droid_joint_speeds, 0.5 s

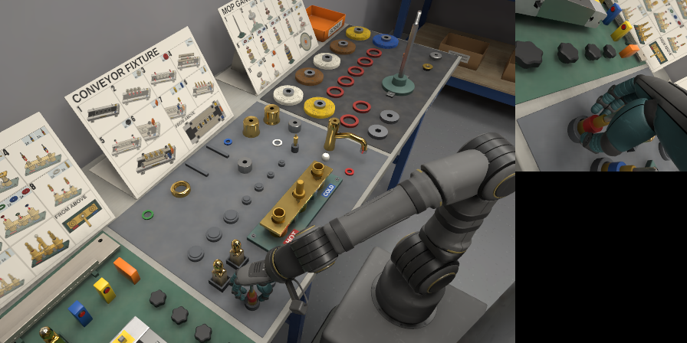R joints -58 -16 -6 132 -34 35 51, 313 253 39, 0 -1 -100, 92 39 0, 26, tips 13 20 104, 20 59 105, 5 59 105. Torso joints 352. Base. Camera 85 541 779, 41 -56 -72, -81 -59 -1

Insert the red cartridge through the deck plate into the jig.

[0.00, 0.00, 0.00, 0.00, 0.00, 0.00, 0.00, 0.83, 0.000, 0.009, 0.000, 0.000, -0.013, 0.000, 0.000, -0.013, 0.000, 0.000, 0.000, 0.000, 0.000]
